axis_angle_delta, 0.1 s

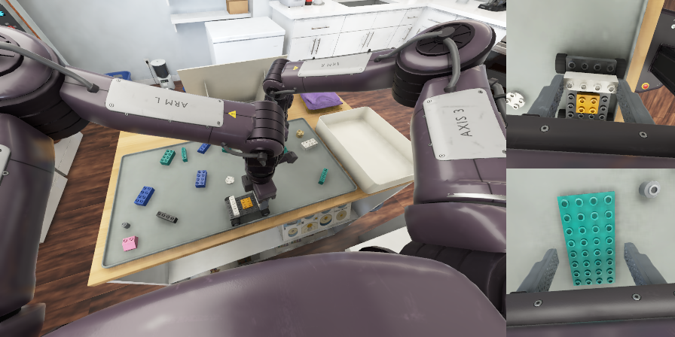R 570 -193 41, 0 1 -100, 99 11 0, 78. L 354 -83 69, 0 0 -100, -99 -13 0, 62. Base. Head -12 54. Camera 128 -17 540, 57 -12 -81, -21 -98 0

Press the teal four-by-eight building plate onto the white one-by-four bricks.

right position: 0.0 0.0 -1.4; rotation: 0.03 -0.91 0.41 0.1
left position: 0.0 -0.1 -0.3; rotation: -0.33 -0.94 -0.01 0.1; gripper: 5.2
base: 0.0 0.0 0.0
